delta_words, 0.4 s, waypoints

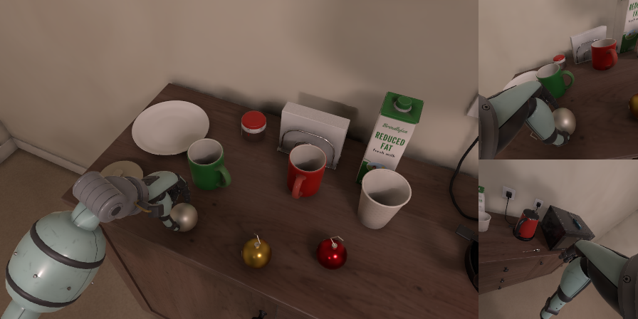R 198 301 -105, 0 100 0, 95 0 33, 96, tips 15 -12 123, 21 106 124, 4 106 125, -13 107 122. L -133 649 406, 26 96 -6, -24 0 -97, 34, tips 14 -13 124, 15 -80 125, 6 -44 75, -10 -40 66. Camera 1561, -2 77 64, 100 2 0

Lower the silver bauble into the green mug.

R right 0 L right 1 up 8 near 1 tipaway 4 cw 10 tipleft 13 close 11t501491499i501510499m500500497r500500497
